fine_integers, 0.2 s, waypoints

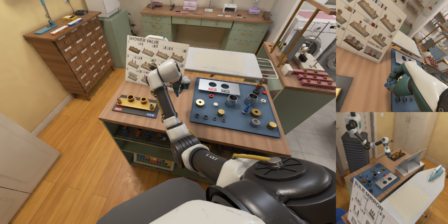R 544 -319 140, 0 0 -100, 52 -86 0, 2, tips 15 39 125, 24 56 125, 6 57 126, -10 43 56, -22 42 51. Base. Head -25 50. Camera 66 -36 643, 57 -27 -77, -42 -91 0
54413,-31876,14008,-30265,-8420,24,223,1515,3913,12486,2359,5578,12528,630,5694,12648,-998,4317,5587,-2213,4192,5108,0,0,0,-4366,8733

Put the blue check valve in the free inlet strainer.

54437,-31862,13940,-30266,-8423,17,0,1600,5142,12104,2214,4989,12322,571,4871,12280,-1028,4248,5591,-2116,4061,5155,-464,-1151,2023,-4213,8704
